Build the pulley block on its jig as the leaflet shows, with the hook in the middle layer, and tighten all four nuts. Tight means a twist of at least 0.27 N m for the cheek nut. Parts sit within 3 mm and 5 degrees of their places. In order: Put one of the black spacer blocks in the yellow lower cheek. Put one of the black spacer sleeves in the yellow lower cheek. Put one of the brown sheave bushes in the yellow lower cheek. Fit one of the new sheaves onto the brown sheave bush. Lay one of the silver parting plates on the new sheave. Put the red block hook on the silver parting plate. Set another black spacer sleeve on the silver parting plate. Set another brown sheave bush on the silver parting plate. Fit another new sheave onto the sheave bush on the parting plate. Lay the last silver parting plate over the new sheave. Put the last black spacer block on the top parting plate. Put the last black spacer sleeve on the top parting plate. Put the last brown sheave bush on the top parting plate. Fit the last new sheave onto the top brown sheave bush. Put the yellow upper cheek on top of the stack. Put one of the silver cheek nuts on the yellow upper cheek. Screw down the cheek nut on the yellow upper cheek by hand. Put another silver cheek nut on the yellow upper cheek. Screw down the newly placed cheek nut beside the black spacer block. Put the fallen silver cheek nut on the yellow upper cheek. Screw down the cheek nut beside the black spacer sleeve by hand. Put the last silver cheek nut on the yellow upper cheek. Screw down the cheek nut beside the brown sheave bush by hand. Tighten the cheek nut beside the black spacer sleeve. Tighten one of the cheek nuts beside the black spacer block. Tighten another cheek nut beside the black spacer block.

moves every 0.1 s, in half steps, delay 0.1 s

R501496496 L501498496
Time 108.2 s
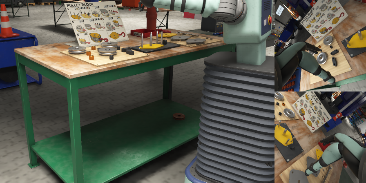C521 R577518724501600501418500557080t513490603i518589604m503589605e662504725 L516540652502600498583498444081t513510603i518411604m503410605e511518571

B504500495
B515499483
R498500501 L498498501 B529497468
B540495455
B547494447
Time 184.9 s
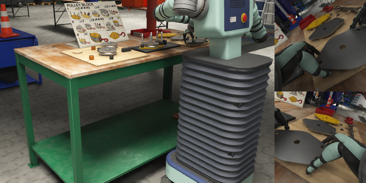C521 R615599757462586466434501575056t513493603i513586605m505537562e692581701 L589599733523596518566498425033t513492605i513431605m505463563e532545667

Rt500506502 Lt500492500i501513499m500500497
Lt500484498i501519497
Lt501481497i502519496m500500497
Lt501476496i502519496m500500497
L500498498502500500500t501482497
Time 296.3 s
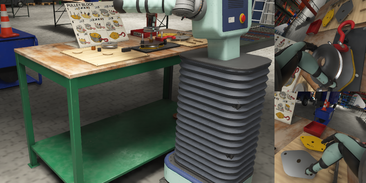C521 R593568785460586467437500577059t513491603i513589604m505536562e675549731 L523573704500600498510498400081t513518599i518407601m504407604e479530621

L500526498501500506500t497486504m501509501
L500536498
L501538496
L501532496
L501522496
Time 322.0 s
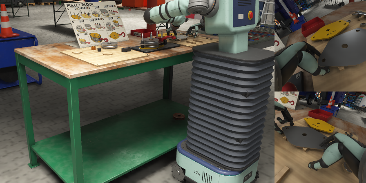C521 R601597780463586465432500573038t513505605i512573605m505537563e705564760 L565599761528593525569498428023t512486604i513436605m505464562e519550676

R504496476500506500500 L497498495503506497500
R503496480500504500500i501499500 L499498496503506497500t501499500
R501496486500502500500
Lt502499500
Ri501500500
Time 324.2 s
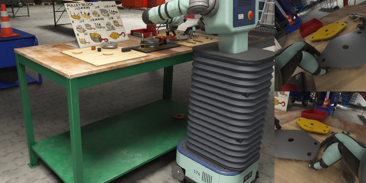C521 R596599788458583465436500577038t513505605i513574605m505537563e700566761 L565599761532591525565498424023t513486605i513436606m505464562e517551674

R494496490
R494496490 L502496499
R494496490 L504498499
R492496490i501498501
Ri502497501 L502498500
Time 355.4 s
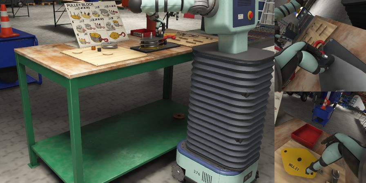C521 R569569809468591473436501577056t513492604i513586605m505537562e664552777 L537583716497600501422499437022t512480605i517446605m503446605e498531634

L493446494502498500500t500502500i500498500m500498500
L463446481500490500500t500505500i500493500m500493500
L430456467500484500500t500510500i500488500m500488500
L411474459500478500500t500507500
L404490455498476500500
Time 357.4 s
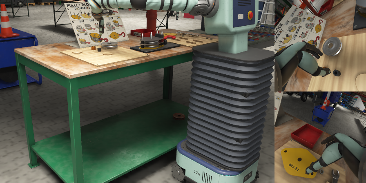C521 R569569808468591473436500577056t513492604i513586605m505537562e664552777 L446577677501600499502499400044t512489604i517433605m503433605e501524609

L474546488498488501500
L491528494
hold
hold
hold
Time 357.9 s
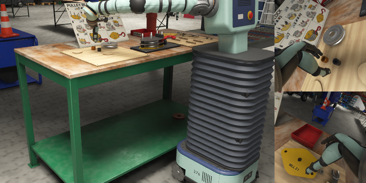C521 R569568808468591473436500577056t513492604i513586605m505537562e664552777 L440585674500600498509498400044t512489604i517433605m503433605e500529613

hold
L504498501
L510504502t501497500i500502500m500501500
L518516500t501491499i500505499m501503499
L523530499t500496500i500502500m500501500
L522542501t500501500m500501500
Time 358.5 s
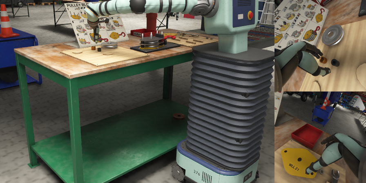C521 R569569808468591473436500577056t513492604i513586605m505537562e664552777 L442588674500600498509498400037t513484604i517436605m503434605e500530611

L516544502i500498500
L510536502i500499500
L506522501
L504508499
L502498499
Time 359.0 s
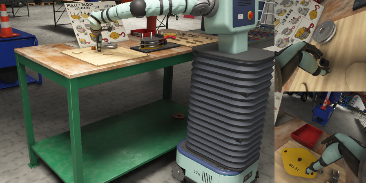C521 R569569808468591473436501577056t513492604i513586605m505537562e664552777 L444598675500600498509498400040t513487604i517435605m503434605e500534611

hold
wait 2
Lt500497500i500503500m500503500
Lt500492500i500508500m500508500
Lt500488500i500512500m500512500
Lt500489500i500511500m500512500
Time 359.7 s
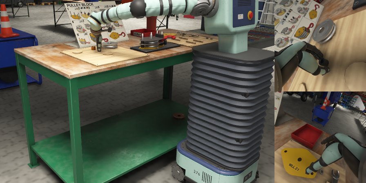C521 R569569808468591473436500577056t513492604i513586605m505537562e664552777 L444598675500600498509498400027t513481604i517441605m503441605e500534611

Lt500499500i500501500m500501500
Lt500495499i500503499m500501499
Lt501491497i500506498m500502499
Lt501488497i500508498m500504499
hold
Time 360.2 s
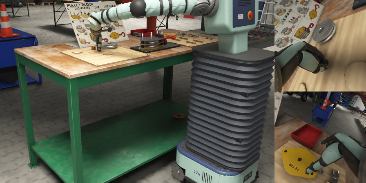C521 R569569808468591473436500577056t513492604i513586605m505537562e664552777 L444598675500600498509498400016t513475604i518446605m503446605e500534611

L504494499i500508498m500503499
Lt501490497m501504499
L502492500i499508498
L502488500t501489497
L502474499
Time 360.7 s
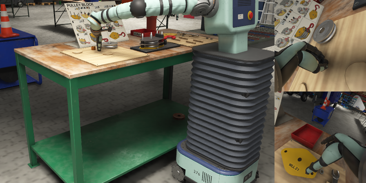C521 R569569808468591473436500577056t513492604i513586605m505537562e664552777 L444598675500600498509498400015t513474604i518447605m504447605e500534611

L504456499
L512434501
L522418503i500509498
L541414510i500509497
L562420517
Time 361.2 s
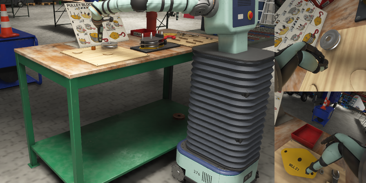C521 R569569808468591473436500577056t513492604i513586605m505537562e664552777 L449580676500600498509498400015t513475604i518447605m504447605e502524605

L579436521500500500500
L589452523
L595470526
L596482529
L600488530500500498500
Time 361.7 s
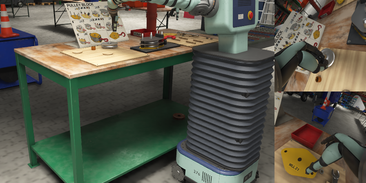C521 R569569808468591473436501577056t513492604i513586605m505537562e664552777 L473569682499600498510498400015t513475604i518447605m504447605e507513596

L602492530t502488497i499507498
L602496528
L600498528
L595500524
L585504522
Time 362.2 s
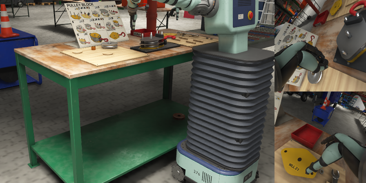C521 R569569808468591473436500577056t513492604i513586605m505537562e664552777 L497569689499600498510498401015t513474604i518447605m504447605e508511595

L562512517
L538518511e490506516
L519512505
L508502500
hold
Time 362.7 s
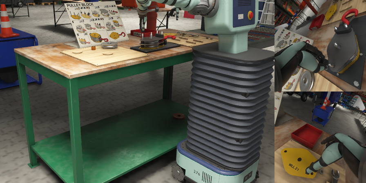C521 R569569809468591473436501577056t513492604i513586605m505537562e664552777 L509572693500600498510498400015t513474604i518447605m504447605e507512598

hold
Lm500505498
L501500496
L503504497502500500500
L503508497
L502508499
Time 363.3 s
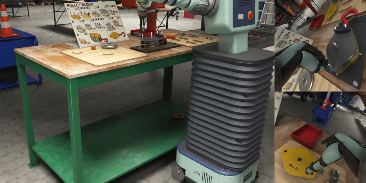C521 R569569809468591473436500577056t513492604i513586605m505537562e664552777 L509573692500600499510499400015t513474604i518447605m504447605e507513597

L502506500
L502506499
L502508499
L502508499
L500506498
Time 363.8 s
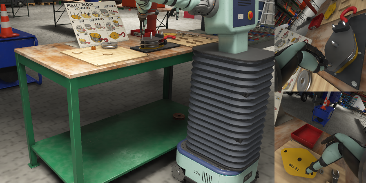C521 R569569809468591473436500577056t513492604i513586605m505537562e664552777 L509576692500600499510499400015t513474604i518447605m503447605e506514598

L502506499
L502508499
L502508499
L500506498
L500506498
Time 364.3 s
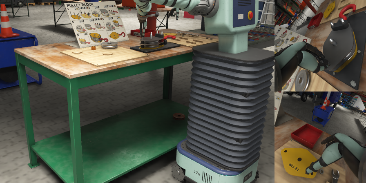C521 R569569808468591473436500577056t513492604i513586605m505537562e664552777 L509579692500600499510499400015t513474604i518447605m503447605e506515598

L502508499
L502508499
L502506499
L502506499
L502506500
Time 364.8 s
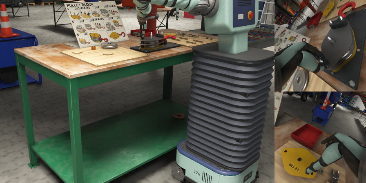C521 R569569808468591473436500577056t513492604i513586605m505537562e664552777 L509582692500600499510499400015t514474604i518447605m503447605e505516599

L502506500
L502506499
L502506499
L502504500
hold
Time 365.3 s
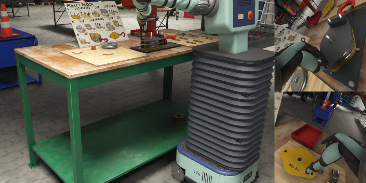C521 R569568808468591473436500577056t513492604i513586605m505537562e664552777 L509584692500600499510499400015t514475604i518447605m503447605e505517599

L502498499
hold
hold
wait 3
L502496499t500491497i499506498m500503498
L502494499t500497499i500502499m500501499
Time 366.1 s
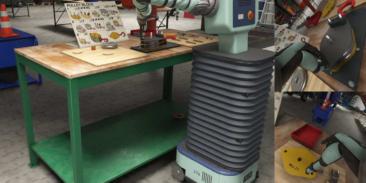C521 R569569808468591473436500577056t513492604i513586605m505537562e664552777 L509584692500600499510499400015t514475604i518447605m503447605e505517599

L502490499t500501500i500499500m500499500
L502482499t500501500i500499500
L502464499t500502500i500498500m500498500
L497448497500498500500t500502500i500497500m500497500
L468444495500492500500t500506500i500494500m500494500
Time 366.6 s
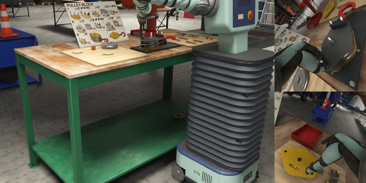C521 R569569809468591473436500577056t513492604i513586605m505537562e664552777 L509580692500600499510499400019t513477604i518446605m503446605e506515598

L436450491500484500500t500510500i500489500m500489500
L414468488500478500500t500510500i500490500m500489500
L401484485500474500500
L398494480500470500500
L398496480500468500500
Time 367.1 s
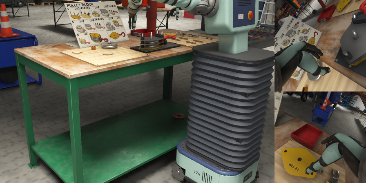C521 R569569808468591473436500577056t513492604i513586605m505537562e664552777 L491570690500600499525499403041t513487604i518434605m503433605e507512596

L398498480500468502500i499499500
L398500480500466502500
L400502481500466502500
L401506483499468504500
L401512485499468504500
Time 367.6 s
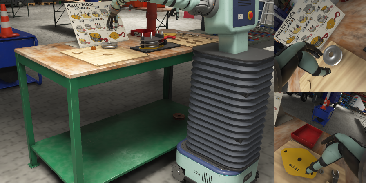C521 R569569808468591473436500577056t513492604i513586605m505537562e664552777 L462570686502600499553498416043t513488604i517433605m503432605e505515600

L405518484500470502500
L410530483500472502500e480526549
L417542485499474504500e482532551
L445546491499480504500
L472546498500488502500
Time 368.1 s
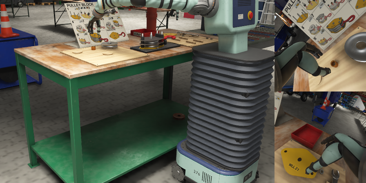C521 R569569808468591473436500577056t513492604i513586605m505537562e664552777 L435579682502600499575497434043t513489604i517433605m503432605e500524613

L490528500499494504500
hold
L504498499
hold
hold
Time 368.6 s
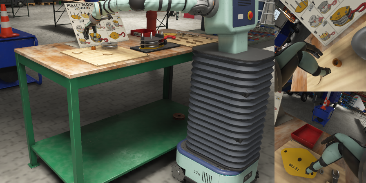C521 R569568808468591473436500577056t513492604i513586605m505537562e664552777 L432584682501600499578498437043t513489604i517433605m503432605e500526614

hold
L508510508
L513526515
L515540516
L513546513
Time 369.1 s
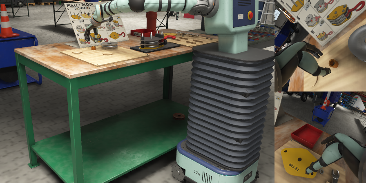C521 R569569808468591473436500577056t513492604i513586605m505537562e664552777 L434591684501600498578498437043t513489604i517433605m503432605e499529616

L510540509
L506530501
L502514499
hold
hold
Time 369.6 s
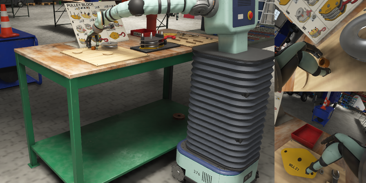C521 R569569808468591473436500577056t513492604i513586605m505537562e664552777 L435598685501600498578498437043t513489604i517433605m503432605e499532617

hold
hold
L504496499
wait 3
Lt499494500i500505500m500505500
Lt499489500i500511500m500511500
Lt500488500i500512500m500511500
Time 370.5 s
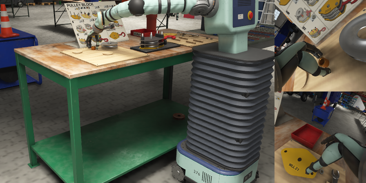C521 R569569808468591473436500577056t513492604i513586605m505537562e664552777 L435598685501600498578498437042t513488604i517433605m503433605e499532617

Lt500490500i500510500m500511500
Lt500497499i500502499m501500500
Lt501493498i500504499m500501500
Lt501488496i500507498m500501499
Lm500503499
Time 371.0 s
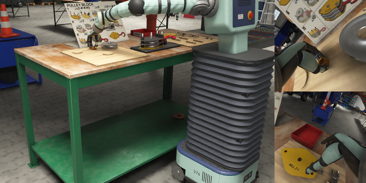C521 R569569808468591473436500577056t513492604i513586605m505537562e664552777 L435598685501600498578498437022t513478604i517443605m504443605e499532617

L504494501t500493498i500506498
L504492501
L502492500
L502490499t501493499i500506499
L502482499
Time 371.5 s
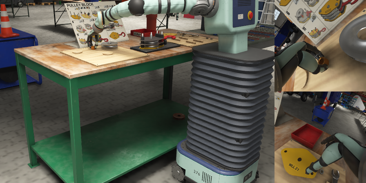C521 R569569808468591473436500577056t513492604i513586605m505537562e664552777 L435597686501600498578498437020t513477604i518444605m504443605e499532617

L504466499
L508444500
L514422503500498498500
L531412507
L553414512500498500500t501490497i499507498m500503499
